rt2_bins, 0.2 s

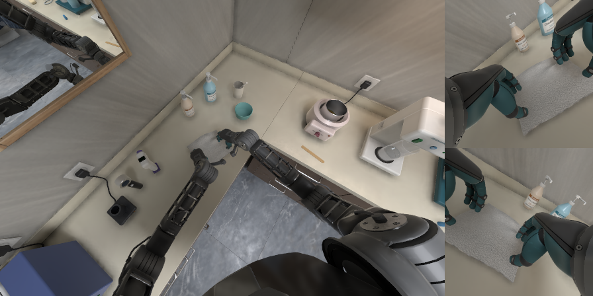R 525 -172 941, 5 10 -99, 95 31 8, 45, tips 15 17 124, 21 77 126, 4 77 125, -13 77 122. L 489 -33 940, 10 -8 -99, -98 -19 -8, 45, tips 15 -17 125, 21 -77 125, 4 -77 126, -13 -77 122. Base. Camera 213 -24 1696, 35 -16 -92, -41 -91 0

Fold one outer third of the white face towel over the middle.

0 110 123 127 133 127 119 135 128 128 128 128 128 128 128 128 128 128 128 128 110 124 127 124 125 134 136 128 128 128 128 128 128 128 128 128 128 128 128 128 128 128
